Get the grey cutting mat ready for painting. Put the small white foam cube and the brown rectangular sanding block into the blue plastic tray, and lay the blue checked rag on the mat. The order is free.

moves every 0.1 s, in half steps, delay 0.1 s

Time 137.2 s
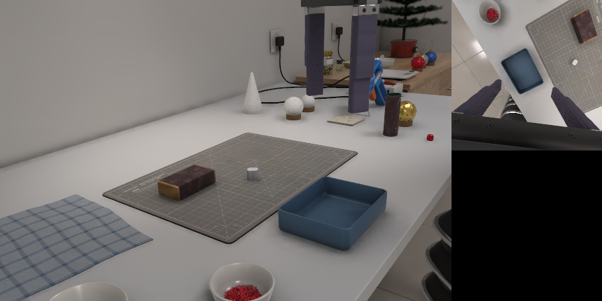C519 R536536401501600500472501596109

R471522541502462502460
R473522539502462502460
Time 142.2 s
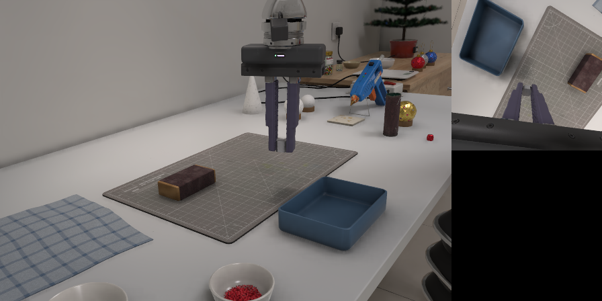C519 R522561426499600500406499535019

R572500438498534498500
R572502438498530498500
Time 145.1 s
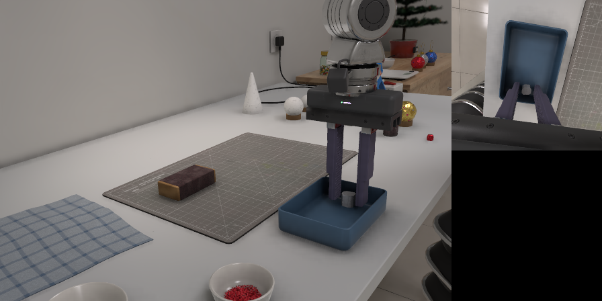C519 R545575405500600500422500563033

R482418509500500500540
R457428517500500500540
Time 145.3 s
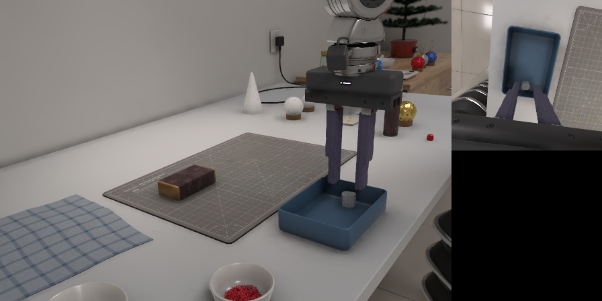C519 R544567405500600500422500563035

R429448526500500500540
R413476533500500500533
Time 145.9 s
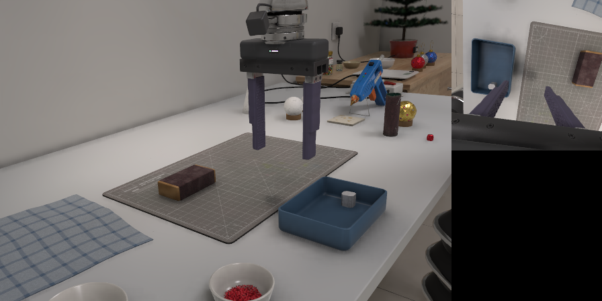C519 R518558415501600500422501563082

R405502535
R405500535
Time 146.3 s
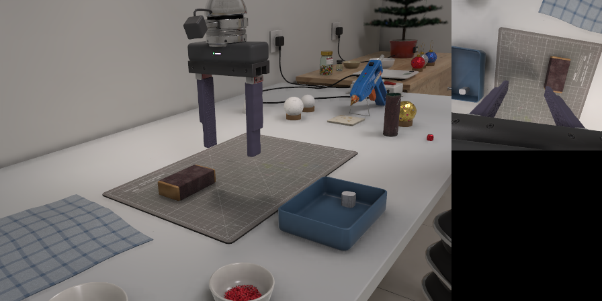C519 R498559423501600500422501563082

R413514533500502502500
R435522524
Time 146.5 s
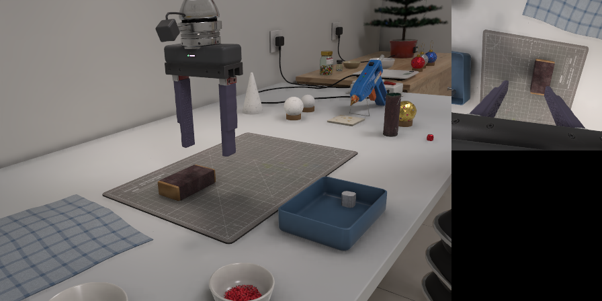C519 R488560427501600500422501563082

R458522515
R480512507
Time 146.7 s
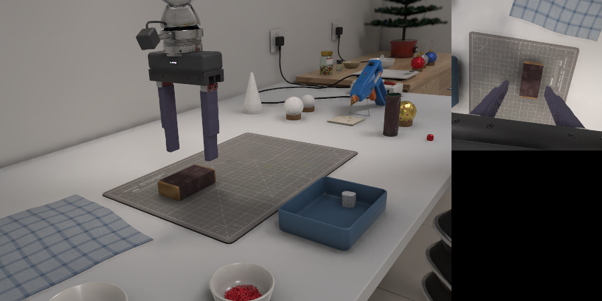C519 R482563429501600500423501564082

hold
hold
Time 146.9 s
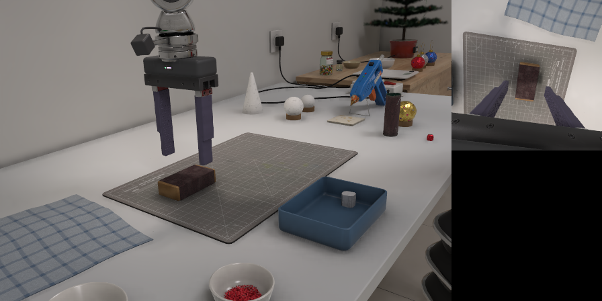C519 R480565430501600500423501564082

hold
R500498500
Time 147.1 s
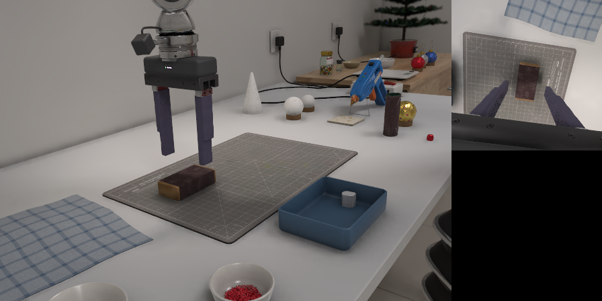C519 R480564430500600500423500564082

hold
R500506500500500500490
R500520500
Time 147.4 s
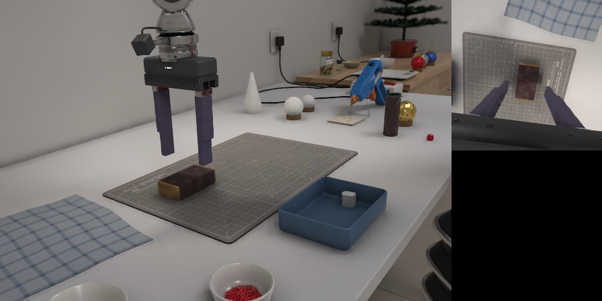C519 R480565430500600500423500564082

R498536498
R500544498
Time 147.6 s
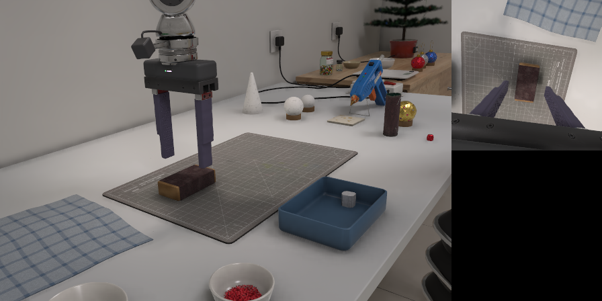C519 R480567430500600500423500564082

R500542498
R498532500
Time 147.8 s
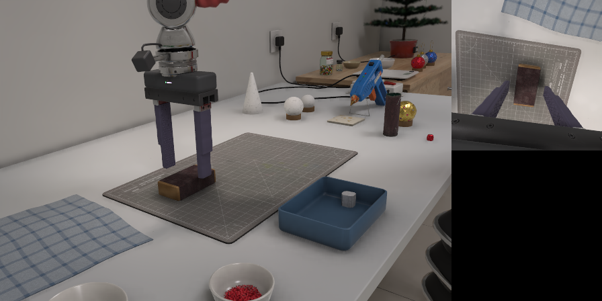C519 R480570429500600500423500564078

R500522500500500500470
R500512500
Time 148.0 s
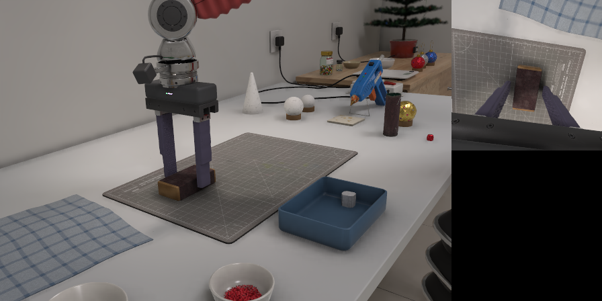C519 R479576429500600500423500564072

R500504500
hold
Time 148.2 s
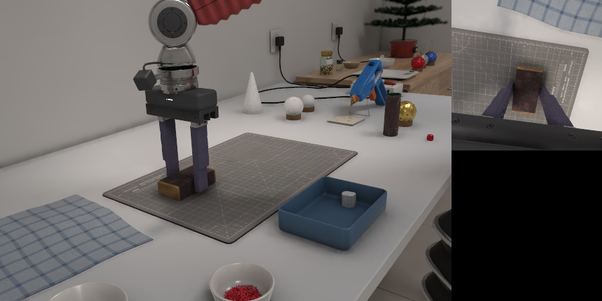C519 R479578429501600500423501564054

hold
R502478500
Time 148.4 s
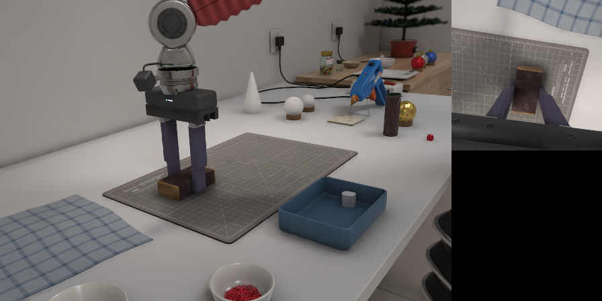C519 R479578429501600500423501564050

R504454498
R516428489
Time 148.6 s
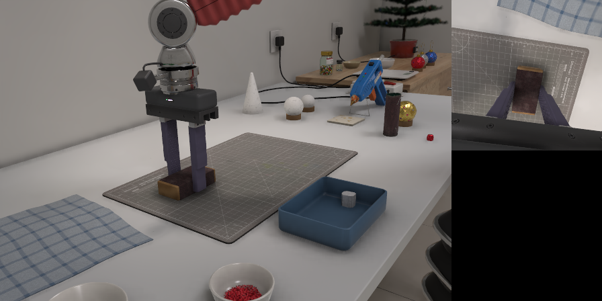C519 R479578429501600500423501564050

R535420479
R559436462
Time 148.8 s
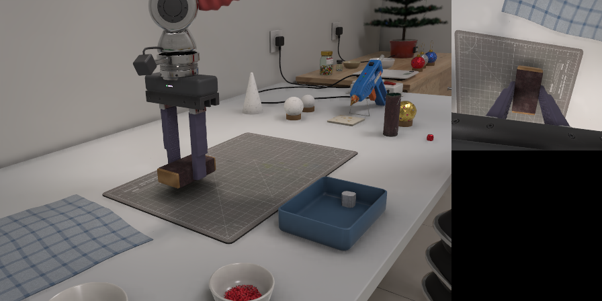C519 R480572429500600500423500564050

R578466449
R588488441
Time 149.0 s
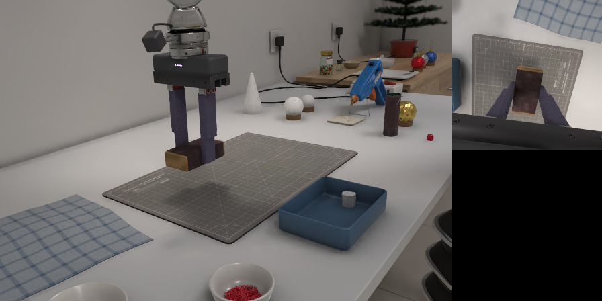C519 R484563426500600500423500564050

R590494441500498498500
R590496441
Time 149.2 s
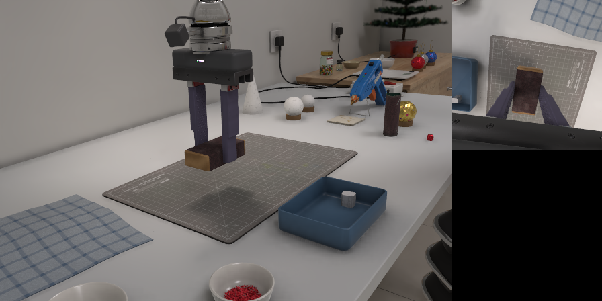C519 R496561418500600500423500564050

R588496441
R588496441
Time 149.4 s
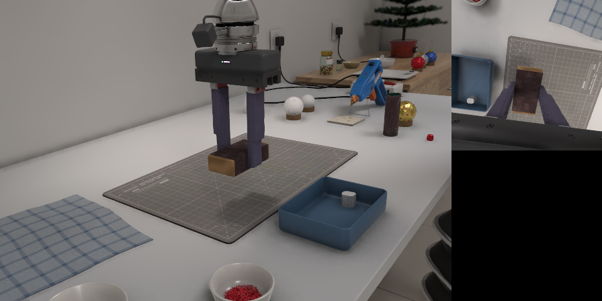C519 R505561412500600500422500563050

R590498441
R588500441
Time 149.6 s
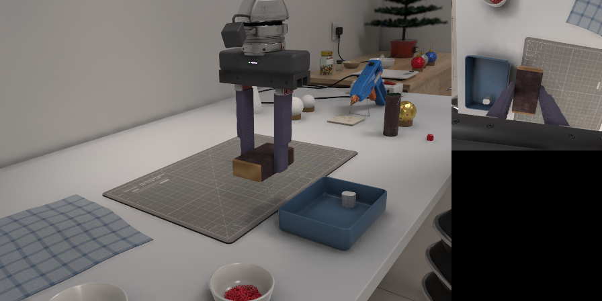C519 R515561406500600500422500563050

R584504445
R567508458
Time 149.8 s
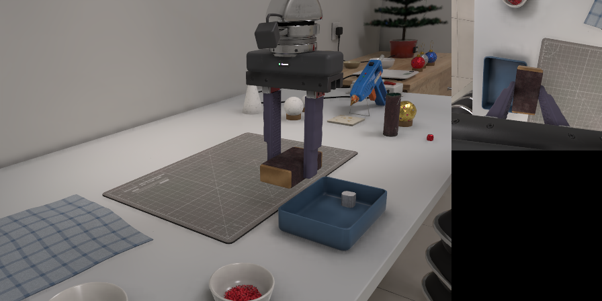C519 R522561401500600500422500563050

R545512471
R522508485
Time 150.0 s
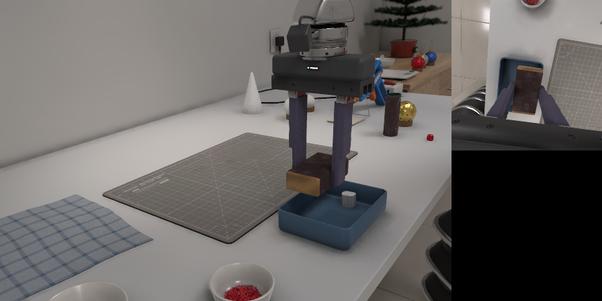C519 R532562394500600500422500563050

R508500496500498500500
hold
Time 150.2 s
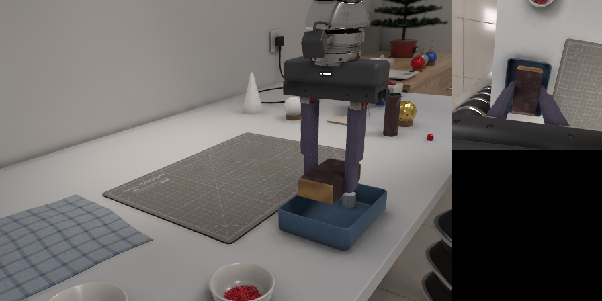C519 R535564392500600500422500563050

R500498500
hold
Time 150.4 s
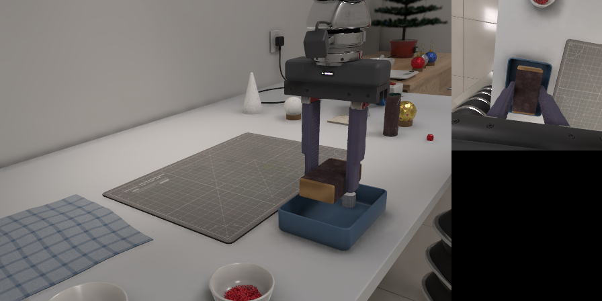C519 R535564392500600500422500562050

hold
R500516500498502500500
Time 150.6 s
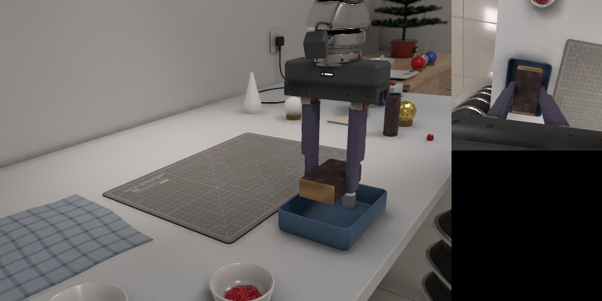C519 R535564392500600500422500562050

R500536500
R502548502500502500500
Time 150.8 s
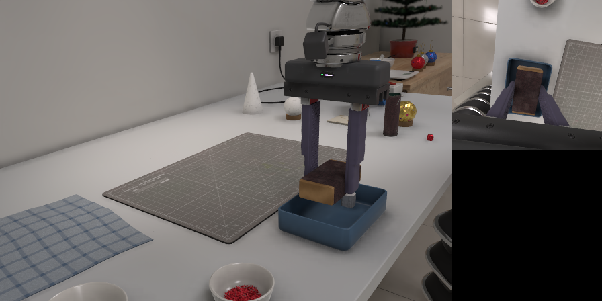C519 R535565392500600500422500563050

R502546500
R502540500
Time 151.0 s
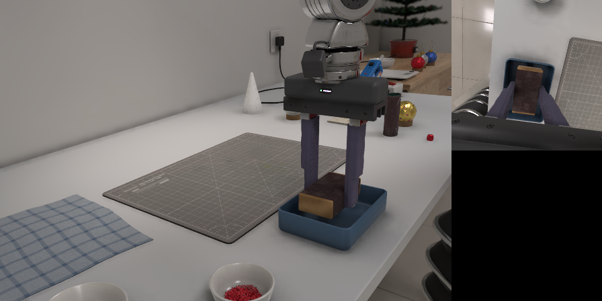C519 R535571392500600500423501563050

R500528500500500502513
R500514500
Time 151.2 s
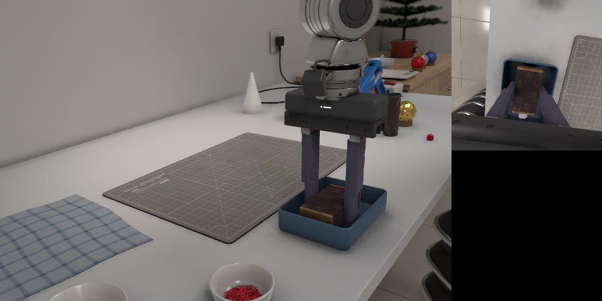C519 R535576392500600500423500563050

hold
R500500500
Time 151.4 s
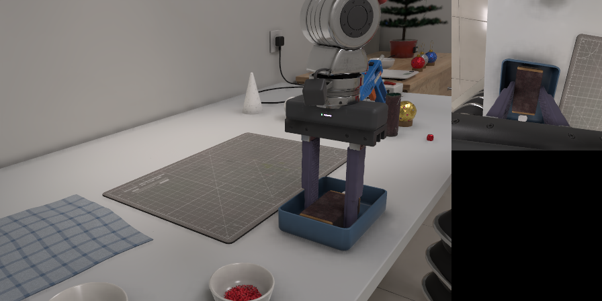C519 R535577392500600500423500563050

hold
hold
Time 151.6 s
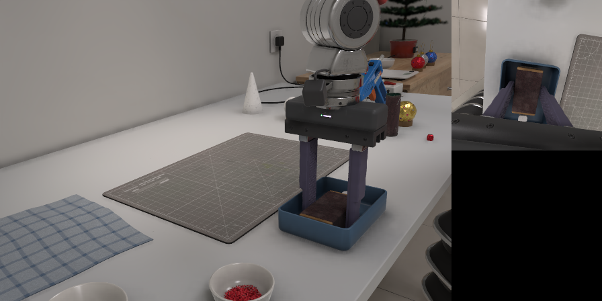C519 R535578392500600500423500563062

hold
hold
R500476500
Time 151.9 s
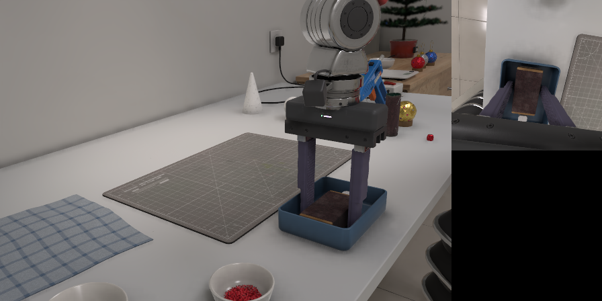C519 R535578392500600500423500563063

R498452500
R488428500498504502500
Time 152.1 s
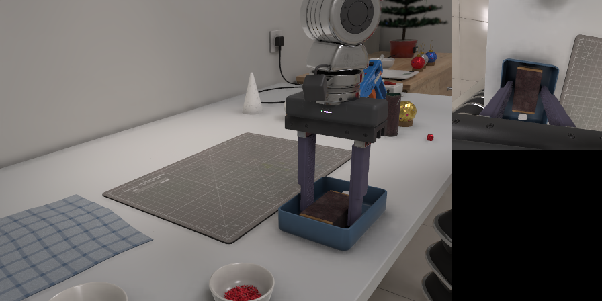C519 R535576392500600500423500563063

R474418499498510502467
R446428496498520504500
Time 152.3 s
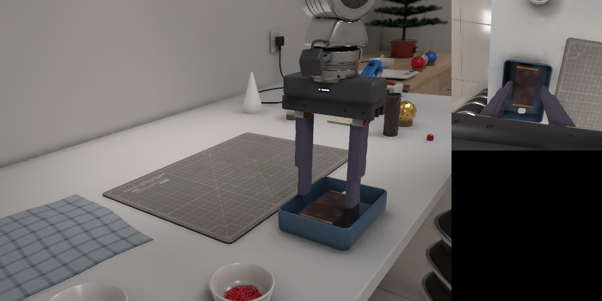C519 R533567392499600499424500565063

R420450493496530508500
R410476491494534510500
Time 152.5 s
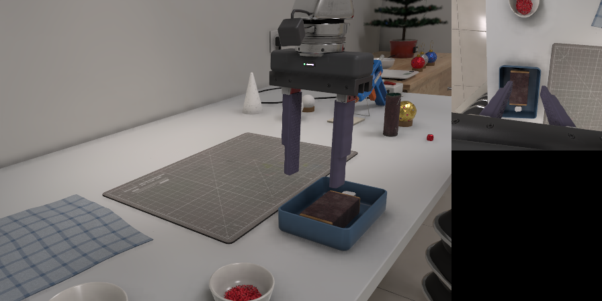C519 R526560392497600499430499572063

R408492491494534510500
R412500493494534510500
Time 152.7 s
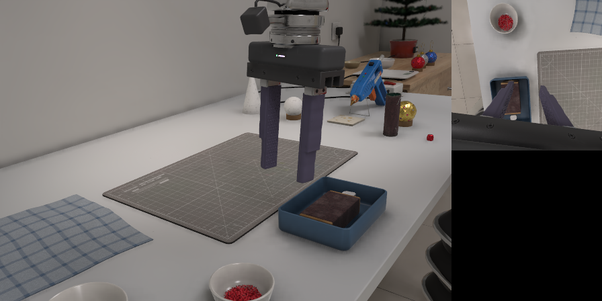C519 R519558391494600498438498578058

R414500495494534512500
R416498495496532512500
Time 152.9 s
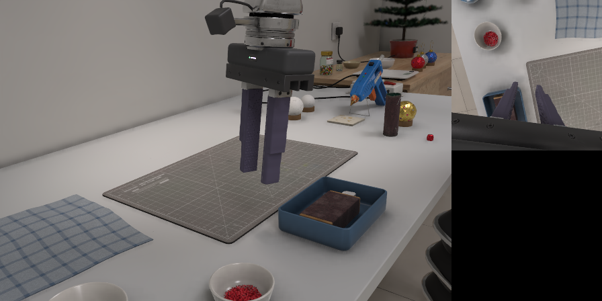C519 R507558390490599497451498587036

R416498493496532512500
R414500493494534512500
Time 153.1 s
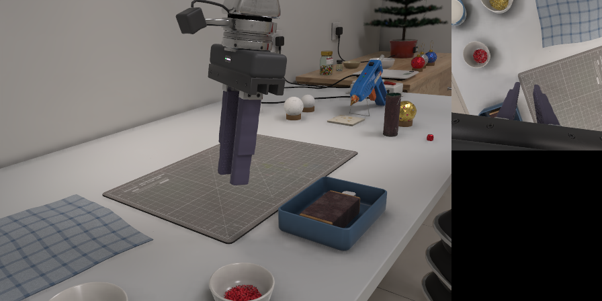C519 R497558390485599497462497592030

R412500495494534512500
R408502495494534512500
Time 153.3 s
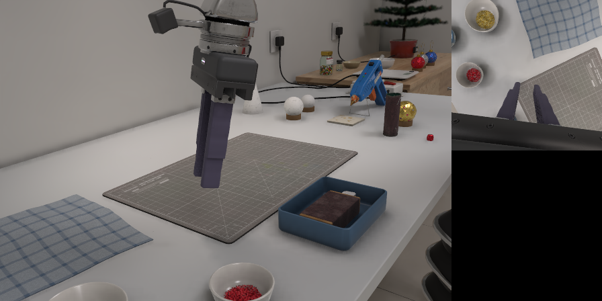C519 R488559389481598497475498597030

R404506493494532512500
R406520493496528510500
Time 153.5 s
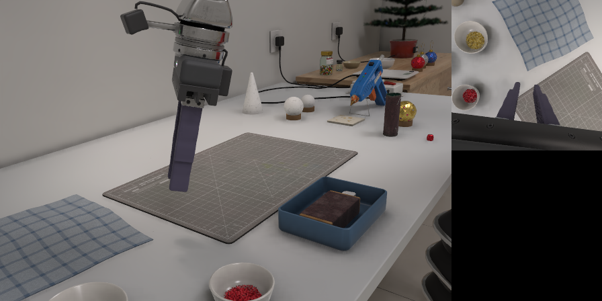C519 R478559388477597498487499599030

R416532495496522508500
R438538496498512506500
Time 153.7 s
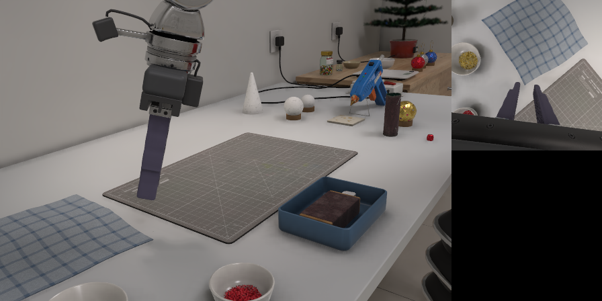C519 R468562387474597500497500600030

R460534497
R480520499500500502500
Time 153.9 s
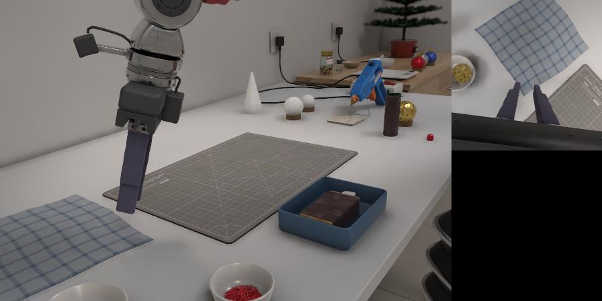C519 R462567387473596500501500600030

R494506500
hold
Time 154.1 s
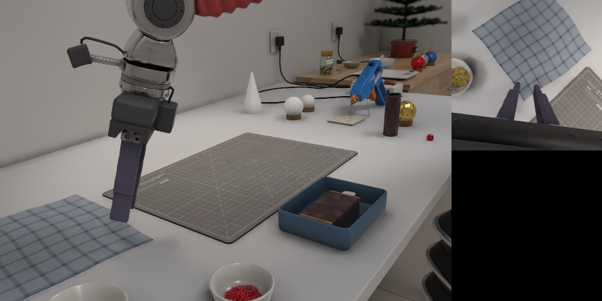C519 R460569387473596500501500600030

hold
hold
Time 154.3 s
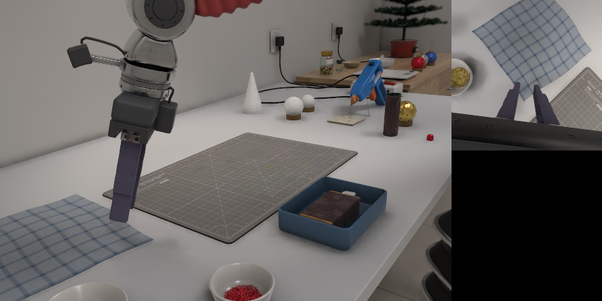C519 R460569387472596500501500600030

R498518500
R498536500
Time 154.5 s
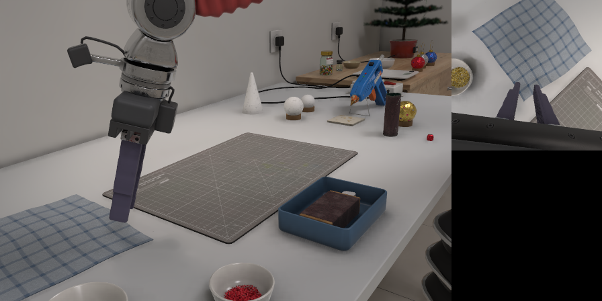C519 R460569387472596500500500600030

R498542500
R498530500
